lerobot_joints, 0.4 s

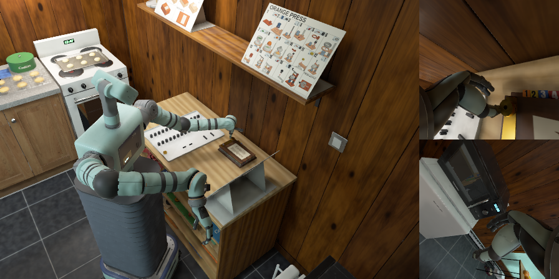R joints 123 61 -117 95 113 -98 111, 532 -297 398, -16 -25 -95, 82 -57 1, 55, tips 13 6 105, 18 73 105, 4 74 106. L joints 21 40 19 57 23 -98 108, 386 677 61, 1 0 -100, 23 -97 0, 31, tips 12 -17 105, 20 -61 105, 5 -61 105. Torso joints 340. Base. Camera 742 -888 1391, -23 72 -65, 94 33 3
{"right_j1.pos": 122.6, "right_j2.pos": 60.9, "right_j3.pos": -117.2, "right_j4.pos": 94.8, "right_j5.pos": 112.7, "right_j6.pos": -97.7, "right_j7.pos": 111.3, "right_grip.pos": 68, "right_thumb_x.pos": 12.9, "right_thumb_y.pos": 6.0, "right_thumb_z.pos": 104.5, "right_index_x.pos": 17.6, "right_index_y.pos": 73.1, "right_index_z.pos": 105.5, "right_middle_x.pos": 3.8, "right_middle_y.pos": 73.5, "right_middle_z.pos": 105.6, "left_j1.pos": 21.4, "left_j2.pos": 39.8, "left_j3.pos": 19.4, "left_j4.pos": 56.8, "left_j5.pos": 23.2, "left_j6.pos": -98.4, "left_j7.pos": 107.5, "left_grip.pos": 39, "left_thumb_x.pos": 12.0, "left_thumb_y.pos": -17.0, "left_thumb_z.pos": 104.8, "left_index_x.pos": 20.0, "left_index_y.pos": -60.7, "left_index_z.pos": 105.3, "left_middle_x.pos": 5.0, "left_middle_y.pos": -60.9, "left_middle_z.pos": 105.5, "t1.pos": 339.8, "forward.pos": 0.0, "left.pos": 0.0, "turn_left.pos": 0.0}

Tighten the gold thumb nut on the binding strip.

{"right_j1.pos": 122.5, "right_j2.pos": 60.8, "right_j3.pos": -117.2, "right_j4.pos": 94.5, "right_j5.pos": 112.7, "right_j6.pos": -97.6, "right_j7.pos": 111.1, "right_grip.pos": 68, "right_thumb_x.pos": 12.9, "right_thumb_y.pos": 5.8, "right_thumb_z.pos": 104.5, "right_index_x.pos": 17.6, "right_index_y.pos": 73.3, "right_index_z.pos": 105.5, "right_middle_x.pos": 3.8, "right_middle_y.pos": 73.7, "right_middle_z.pos": 105.7, "left_j1.pos": 28.4, "left_j2.pos": 41.7, "left_j3.pos": 16.1, "left_j4.pos": 45.7, "left_j5.pos": 20.6, "left_j6.pos": -92.5, "left_j7.pos": 106.2, "left_grip.pos": 38, "left_thumb_x.pos": 14.0, "left_thumb_y.pos": -18.5, "left_thumb_z.pos": 104.5, "left_index_x.pos": 19.7, "left_index_y.pos": -59.9, "left_index_z.pos": 105.3, "left_middle_x.pos": 5.0, "left_middle_y.pos": -60.9, "left_middle_z.pos": 105.5, "t1.pos": 339.7, "forward.pos": 0.1, "left.pos": -0.1, "turn_left.pos": 0.0}
